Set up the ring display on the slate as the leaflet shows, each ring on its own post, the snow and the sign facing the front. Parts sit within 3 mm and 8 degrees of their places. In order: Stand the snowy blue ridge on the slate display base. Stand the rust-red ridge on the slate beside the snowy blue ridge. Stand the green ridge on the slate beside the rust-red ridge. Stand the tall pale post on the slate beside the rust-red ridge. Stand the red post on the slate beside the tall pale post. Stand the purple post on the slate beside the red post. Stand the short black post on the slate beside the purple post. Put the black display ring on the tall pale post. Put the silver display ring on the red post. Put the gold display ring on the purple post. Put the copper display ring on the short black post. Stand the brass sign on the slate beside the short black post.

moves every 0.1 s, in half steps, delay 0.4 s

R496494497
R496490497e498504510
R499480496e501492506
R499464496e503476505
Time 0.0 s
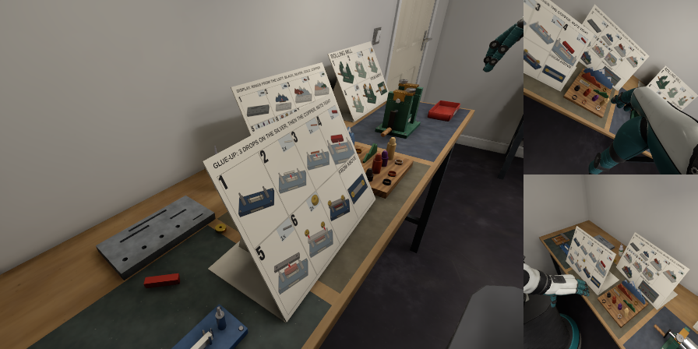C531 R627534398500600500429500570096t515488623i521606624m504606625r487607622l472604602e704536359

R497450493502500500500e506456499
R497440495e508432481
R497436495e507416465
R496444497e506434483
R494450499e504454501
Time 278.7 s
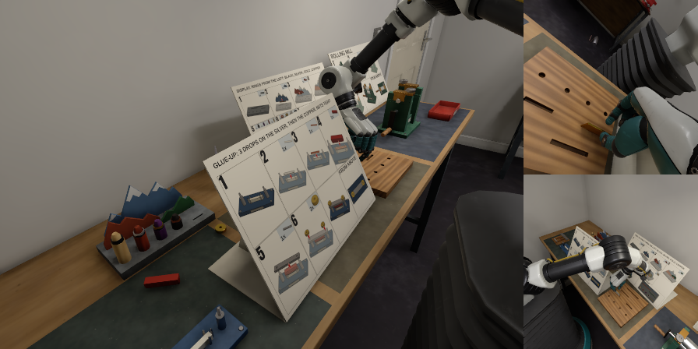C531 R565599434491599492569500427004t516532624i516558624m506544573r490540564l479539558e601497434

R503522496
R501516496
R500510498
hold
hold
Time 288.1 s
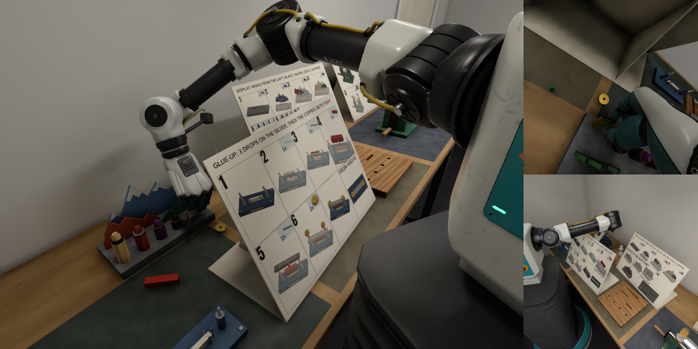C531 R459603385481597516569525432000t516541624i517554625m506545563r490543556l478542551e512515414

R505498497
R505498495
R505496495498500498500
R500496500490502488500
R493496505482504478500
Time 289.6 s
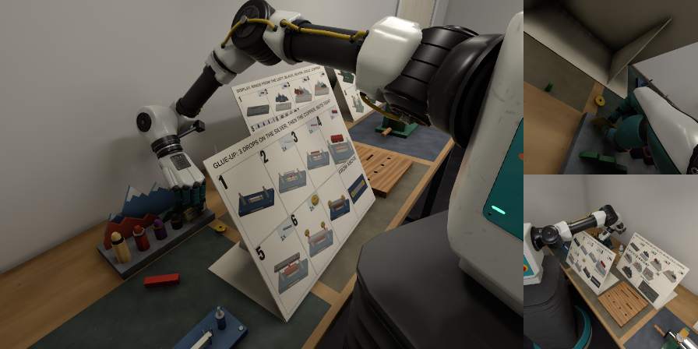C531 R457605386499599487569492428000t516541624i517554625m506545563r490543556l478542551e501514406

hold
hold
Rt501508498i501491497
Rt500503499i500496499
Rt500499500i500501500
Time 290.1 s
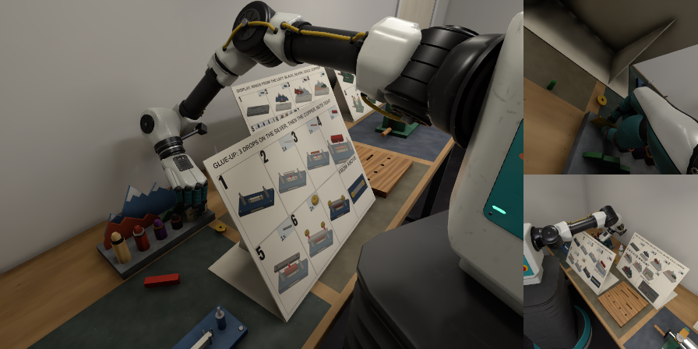C531 R457607387498599486569491429000t516541624i517554625m506545563r490543556l478542551e501515406

Rt500497500i500503500
Rt501495500i500505500
Rt500494500i499506500m500500502r500500503l500499501
Rm500499507r500498506l501498505
Rm500499505r500499503l500498504
Rm500497505r500498505l501498506
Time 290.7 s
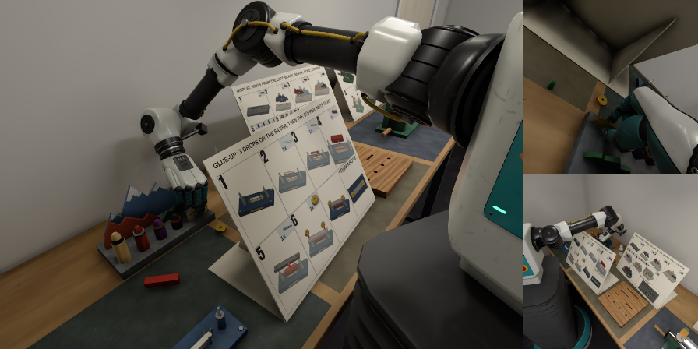C531 R457607387498599486569491429000t515538624i516556626m506545563r490543556l478542551e501515406

R502492498m500498504r500498504
R502486498l501500504
R504476499m500500502r500500502l500500502
R504468499m500501502r500500502
R504464499r500500501
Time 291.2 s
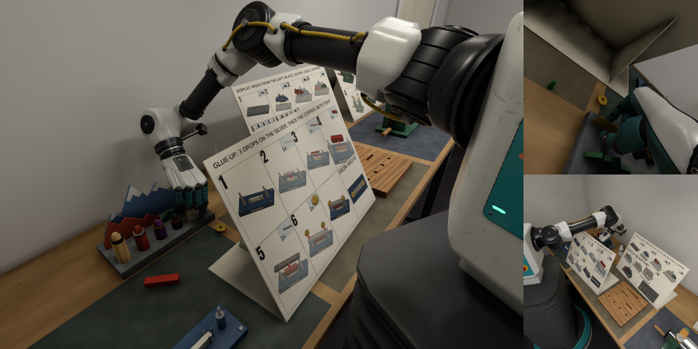C531 R457607387498599486569491429004t515533624i516561626m506543569r490542561l478539556e501515406

R502464498
R502476498m500501501
Rm500501501
hold
hold
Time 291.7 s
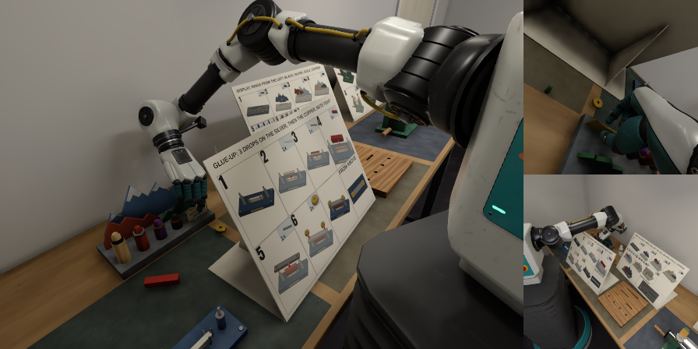C531 R457602387498599486569491429004t515533624i516561626m507542573r490540566l479539559e504514408

R507478493500498502500
R511458488501496504500t500494500i500505500
R511436488505496505500t500486500i500513500
R506420493509494506500
R498412502511496508500
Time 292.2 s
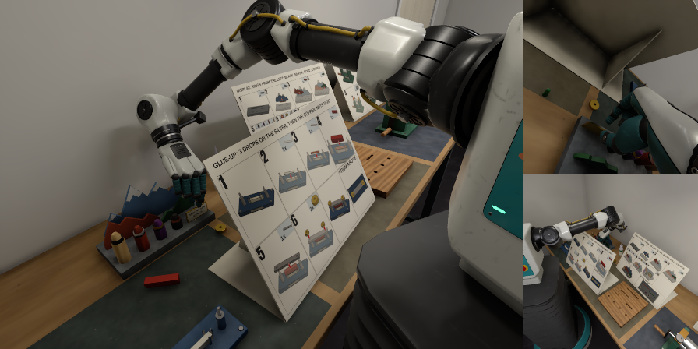C531 R457599387498599486569491429004t515533624i515561626m507543574r490540566l478539560e505514409

R492414511512500511500
R489426514510504510500
R489440516508506510500
R489454512506504509500
R492468509505504507500
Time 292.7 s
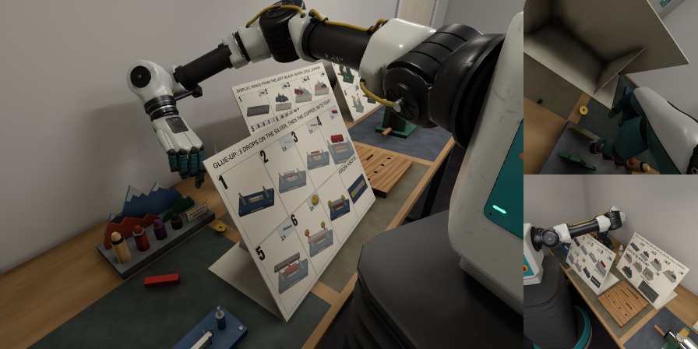C531 R457581386491599492572500431024t515520624i515574626m507543574r490540566l478539560e514514415

R497482504503502505500
hold
hold
hold
hold
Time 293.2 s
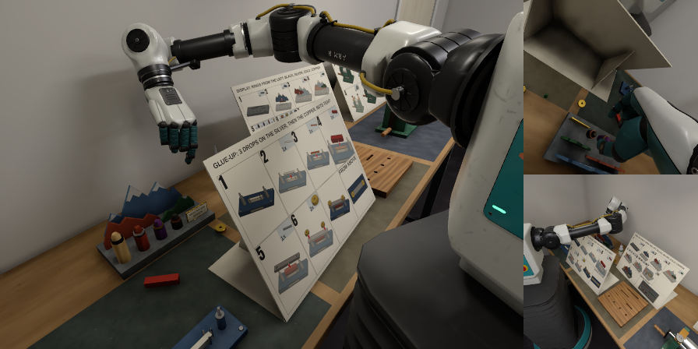C531 R454569390483599498569511428025t515519624i515574626m507543574r490540566l478539560e517516418

hold
R503498496
hold
hold
hold
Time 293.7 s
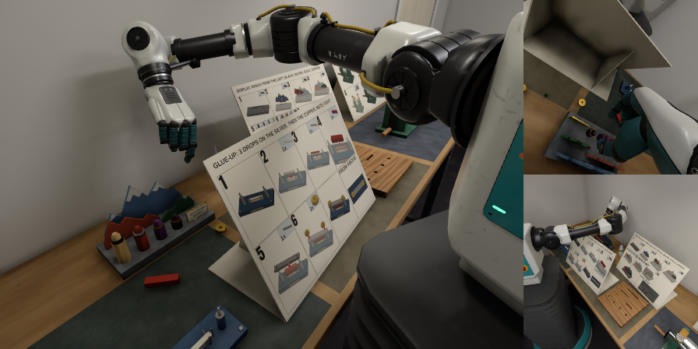C531 R454569390483598498569511429025t515519624i515574626m507543574r490540566l478539560e517516418

hold
hold
hold
hold
hold
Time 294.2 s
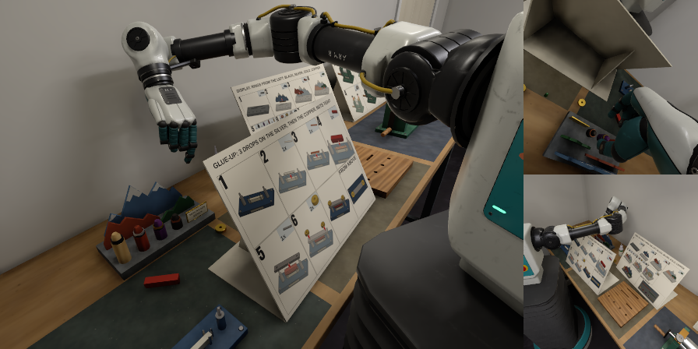C531 R454569390483598498569511429025t515519624i515574626m507543574r490540566l478539560e517516418

done
